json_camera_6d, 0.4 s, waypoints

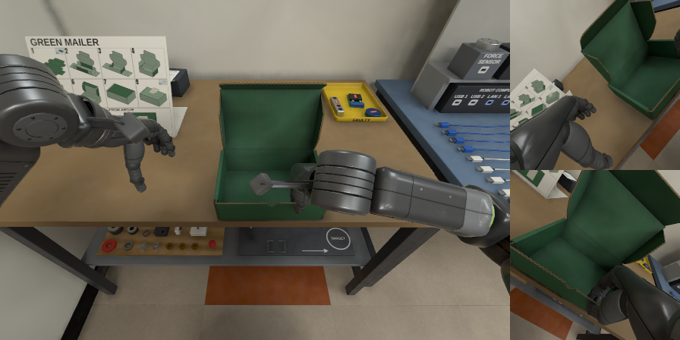R 92 71 494, -1 68 73, 0 -73 68, 4, tips 15 34 125, 21 52 126, 4 53 126, -12 51 121, -28 55 110. L -196 -6 444, 0 69 72, -26 70 -67, 83, tips 15 2 124, 21 -96 125, 4 -96 125, -12 -97 121, -28 -97 106. Base. Head 0 37. Camera 1261, 0 -69 -73
{"right": {"position": [0.092, 0.071, 0.494], "rotation": [-1.000, -0.005, -0.005, 0.000, -0.735, 0.678], "gripper": 0.004, "thumb": [0.015, 0.034, 0.125], "index": [0.021, 0.052, 0.126], "middle": [0.004, 0.053, 0.126], "ring": [-0.012, 0.051, 0.121], "little": [-0.028, 0.055, 0.110]}, "left": {"position": [-0.196, -0.006, 0.444], "rotation": [0.966, 0.189, -0.177, -0.259, 0.699, -0.666], "gripper": 0.083, "thumb": [0.015, 0.002, 0.124], "index": [0.021, -0.096, 0.125], "middle": [0.004, -0.096, 0.125], "ring": [-0.012, -0.097, 0.121], "little": [-0.028, -0.097, 0.106]}, "base": [0.000, 0.000, 0.000], "head": [0.001, 0.645]}

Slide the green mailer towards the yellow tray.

{"right": {"position": [0.092, 0.071, 0.495], "rotation": [-1.000, -0.005, -0.005, 0.000, -0.735, 0.678], "gripper": 0.000, "thumb": [0.017, 0.059, 0.116], "index": [0.020, 0.040, 0.120], "middle": [0.004, 0.048, 0.123], "ring": [-0.012, 0.046, 0.120], "little": [-0.028, 0.049, 0.110]}, "left": {"position": [-0.196, -0.006, 0.444], "rotation": [0.966, 0.189, -0.177, -0.259, 0.699, -0.666], "gripper": 0.083, "thumb": [0.015, 0.002, 0.124], "index": [0.021, -0.095, 0.125], "middle": [0.004, -0.096, 0.125], "ring": [-0.013, -0.096, 0.121], "little": [-0.028, -0.098, 0.106]}, "base": [0.000, 0.000, 0.000], "head": [0.002, 0.645]}
